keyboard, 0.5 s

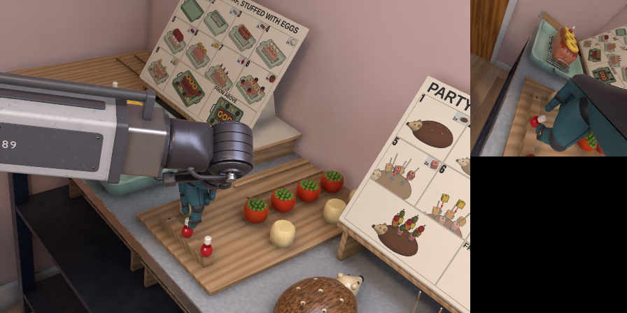R -5 650 858, 0 100 0, -34 0 94, 10, tips 15 27 121, 15 68 123, 6 36 87, -9 31 78, -18 32 70. Base. Camera 731, 6 52 85, 99 -12 0

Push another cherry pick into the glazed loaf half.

> d1 f9 w1 x1
